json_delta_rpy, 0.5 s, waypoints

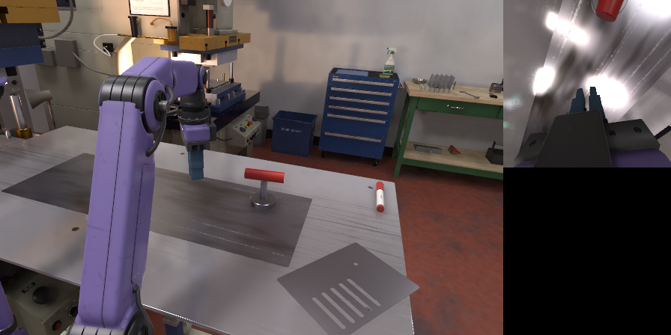R 354 369 72, 2 2 -100, -13 -99 -2, 12. Camera 154 -293 408, 42 80 -42, 90 -44 4

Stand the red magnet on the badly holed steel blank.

{"arm": {"position": {"x": 111.4, "y": -74.6, "z": 45.9}, "rotation": {"roll": 5.7, "pitch": -0.5, "yaw": -25.9}, "grip": 0.66}}
